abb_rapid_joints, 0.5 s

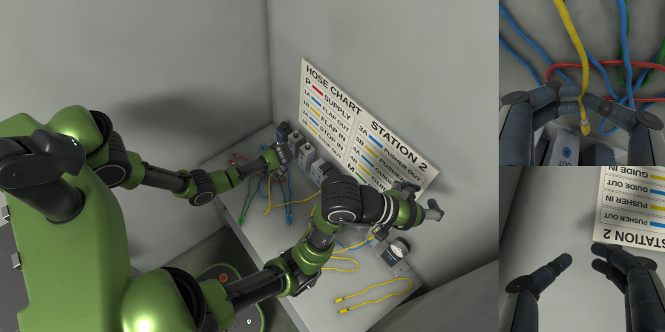R joints 1 42 130 -38 -101 -118, 644 -296 608, 82 0 -57, -15 97 -21, 24, tips 0 -21 145, 12 20 147, -12 20 147. L joints -6 23 65 -35 -102 -61, 599 234 39, 12 0 -99, -41 91 -5, 0, tips 0 8 130, 12 -8 131, -12 -9 130. Torso joints 723. Base. Camera 212 -380 1277, 22 48 -85, 83 -54 -10
T_ROB_R: MoveAbsJ [1.1,41.7,129.7,-38.1,-100.8,-118.2], vmax, fine, tool0;
T_ROB_R: g_MoveTo 23.6;
T_ROB_R: Set_thumb [0.0,-21.0,145.5];
T_ROB_R: Set_index [11.5,19.9,147.0];
T_ROB_R: Set_middle [-11.5,19.6,146.9];
T_ROB_L: MoveAbsJ [-5.6,22.9,65.4,-35.3,-101.7,-61.0], vmax, fine, tool0;
T_ROB_L: g_MoveTo 0.0;
T_ROB_L: Set_thumb [0.0,8.4,130.1];
T_ROB_L: Set_index [11.5,-8.3,131.3];
T_ROB_L: Set_middle [-11.5,-9.0,130.0];
Set_torso [722.6];
Set_base [0.0,0.0,0.0];

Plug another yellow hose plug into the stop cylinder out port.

T_ROB_R: g_MoveTo 23.8;
T_ROB_R: Set_thumb [0.0,-20.9,145.4];
T_ROB_R: Set_index [11.5,19.5,147.0];
T_ROB_R: Set_middle [-11.5,19.7,146.9];
T_ROB_L: MoveAbsJ [-5.2,17.9,72.3,-39.9,-90.0,-73.1], vmax, fine, tool0;
T_ROB_L: g_MoveTo 0.1;
T_ROB_L: Set_thumb [0.0,-0.3,124.4];
T_ROB_L: Set_index [11.5,-1.8,127.9];
T_ROB_L: Set_middle [-11.5,-4.0,127.5];
Set_base [-0.1,0.0,0.0];
